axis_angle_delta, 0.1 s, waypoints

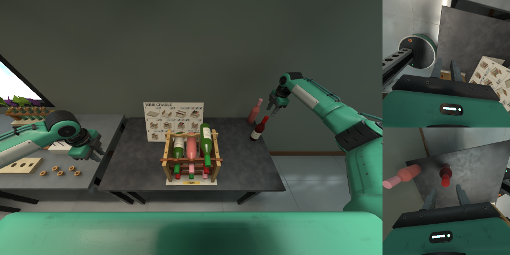R 721 -491 293, 0 0 -100, -100 0 0, 49. L 400 400 321, 0 0 -100, 100 0 0, 23. Base. Head 0 49. Camera 133 0 827, 65 0 -76, 0 -100 0

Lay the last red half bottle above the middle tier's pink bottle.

right position: 0.0 0.0 -0.6
left position: 0.0 0.0 0.0
base: -0.1 0.0 0.0
head: 0.5 0.5
